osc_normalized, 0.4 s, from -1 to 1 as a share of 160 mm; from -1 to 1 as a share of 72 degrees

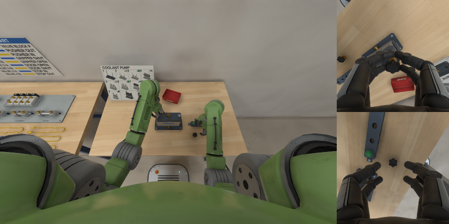R 381 -221 144, 0 0 -100, -94 -35 0, 48, tips 18 -32 146, 18 32 147, -18 32 147, -18 -32 147. L 459 83 198, 1 0 -100, 59 80 0, 0, tips 18 10 142, 18 -4 140, -18 -23 146, -18 23 146. Base. Head 0 60. Camera 99 0 850, 50 0 -87, 0 -100 0

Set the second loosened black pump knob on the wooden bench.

[0.000, 0.000, 0.000, 0.000, 0.000, 0.000, 0.24, 0.000, 0.000, 0.000, 0.000, 0.000, 0.000, 0.000, 0.000, 0.000, 0.000, 0.000, 0.000, -0.018, -0.052, -0.006, 0.002, 0.002, 0.417, 1.00, 0.000, 0.006, 0.001, 0.000, -0.005, 0.005, 0.000, -0.001, 0.001, 0.000, 0.000, 0.000, 0.000, 0.000, 0.000, 0.000, 0.000]
